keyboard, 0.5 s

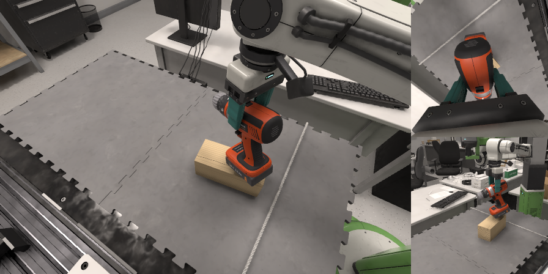R 85 294 282, 0 100 0, -82 0 -57, 56. Camera 574, 0 80 60, 100 0 0

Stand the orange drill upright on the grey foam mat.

> r5 x10
